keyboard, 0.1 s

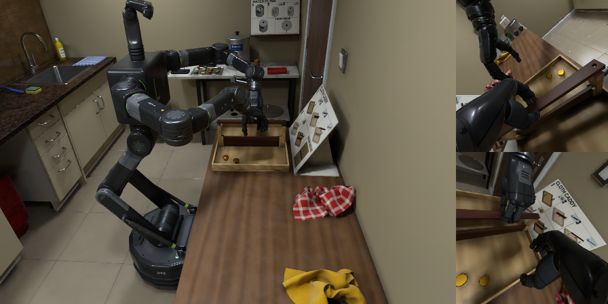R 79 650 1190, 0 100 0, 81 0 58, 60, tips 15 10 124, 21 84 125, 4 84 125, -12 85 122, -28 87 109. L 83 676 1345, 1 100 -1, 11 0 99, 18, tips 16 -33 123, 23 -66 125, 6 -66 125, -10 -43 56, -22 -42 51. Base. Camera 833, -2 54 84, 100 4 0

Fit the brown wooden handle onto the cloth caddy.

R> x1 L> x15
